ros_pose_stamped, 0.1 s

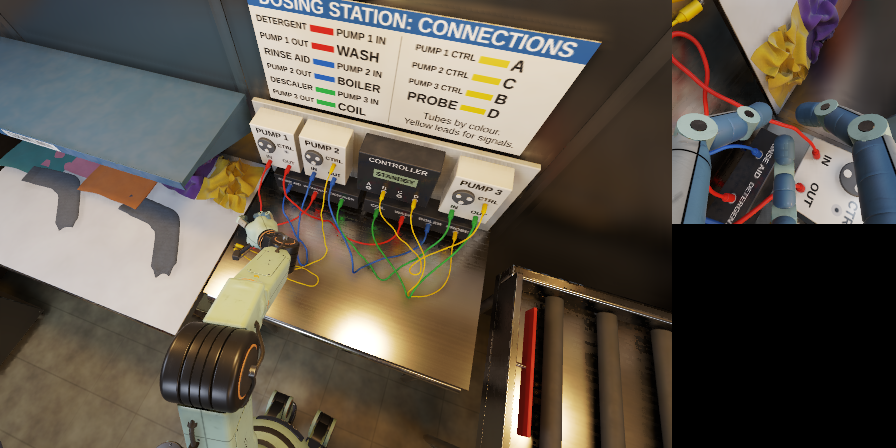R 528 289 1084, 42 73 -53, 60 21 77, 23, tips 0 -20 147, 17 9 146, -17 10 147. Base. Camera 199 -141 1909, 44 20 -88, 38 -93 -2
pose: {position: {x: 0.5275, y: 0.2891, z: 1.0843}, orientation: {x: 0.402, y: 0.776, z: 0.485, w: 0.022}}
gripper: {position: 0.0231}
thumb: {thumb_x: 0.0000, thumb_y: -0.0195, thumb_z: 0.1468}
index: {index_x: 0.0167, index_y: 0.0095, index_z: 0.1463}
middle: {middle_x: -0.0170, middle_y: 0.0102, middle_z: 0.1468}
base: {forward: 0.0000, left: 0.0000, turn_left: 0.000}

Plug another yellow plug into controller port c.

pose: {position: {x: 0.5146, y: 0.3056, z: 1.0636}, orientation: {x: 0.340, y: 0.822, z: 0.456, w: 0.015}}
index: {index_x: 0.0164, index_y: 0.0092, index_z: 0.1462}
middle: {middle_x: -0.0173, middle_y: 0.0103, middle_z: 0.1469}
